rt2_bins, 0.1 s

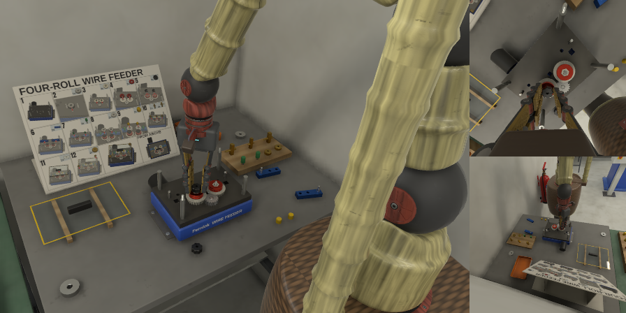R 488 135 115, 0 0 -100, -59 -80 0, 25. Base. Camera -198 441 726, 71 -42 -57, -46 -88 8

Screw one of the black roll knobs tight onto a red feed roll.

0 128 128 128 128 128 87 225 128 128 128
